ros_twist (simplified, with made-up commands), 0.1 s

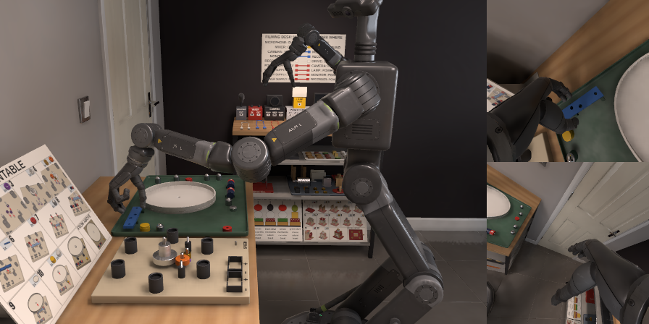R 307 -331 352, 0 0 -100, 100 0 0, 96, tips 15 -12 123, 21 106 124, 4 106 125, -13 107 122, -28 104 102. L 622 351 55, -22 -2 -98, -94 -26 22, 44, tips 15 -17 125, 24 -77 126, 7 -77 125, -10 -40 66, -21 -39 59. Base. Camera 40 1368 524, 23 -93 -28, -97 -24 1

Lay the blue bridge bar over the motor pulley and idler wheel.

right_twist: {linear: {x: -0.003, y: 0.003, z: 0.001}, angular: {x: 0.00, y: 0.00, z: 0.00}}
right_gripper: {position: 0.096}
right_thumb: {thumb_x: 0.000, thumb_y: 0.000, thumb_z: 0.000}
right_index: {index_x: 0.000, index_y: 0.000, index_z: 0.000}
right_middle: {middle_x: 0.000, middle_y: 0.000, middle_z: 0.000}
right_ring: {ring_x: 0.000, ring_y: 0.000, ring_z: 0.000}
right_little: {little_x: 0.000, little_y: 0.000, little_z: 0.000}
left_twist: {linear: {x: -0.029, y: 0.043, z: 0.005}, angular: {x: 0.04, y: -0.52, z: -0.18}}
left_gripper: {position: 0.045}
left_thumb: {thumb_x: 0.000, thumb_y: 0.000, thumb_z: 0.000}
left_index: {index_x: 0.000, index_y: 0.000, index_z: 0.000}
left_middle: {middle_x: 0.000, middle_y: 0.000, middle_z: 0.000}
left_ring: {ring_x: 0.000, ring_y: 0.000, ring_z: 0.000}
left_little: {little_x: 0.000, little_y: 0.000, little_z: 0.000}
cmd_vel: {linear: {x: 0.000, y: 0.000}, angular: {z: 0.00}}
